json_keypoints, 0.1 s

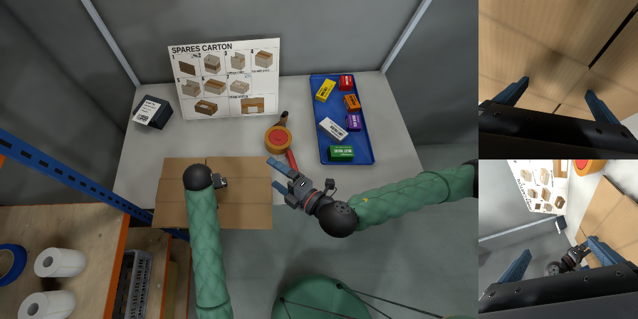R 603 -37 206, 94 21 -27, -27 -3 -96, 110. L 745 142 27, 20 -9 -98, 35 94 -1, 110. Base. Camera 414 157 845, 40 -19 -90, -52 -85 -6
{"right": {"points": [490.5, -61.4, 238.3, 620.8, -34.6, 268.7, 586.0, -38.4, 143.5]}, "left": {"points": [720.6, 152.2, 143.9, 767.4, 202.5, 26.0, 721.7, 80.9, 27.6]}, "base": [0.0, 0.0, 0.000]}

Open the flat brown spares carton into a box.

{"right": {"points": [474.4, -60.0, 227.1, 609.0, -45.7, 244.4, 561.3, -41.4, 123.6]}, "left": {"points": [721.0, 153.8, 138.8, 766.2, 203.0, 19.8, 721.2, 81.1, 23.3]}, "base": [-0.1, 0.0, 0.000]}
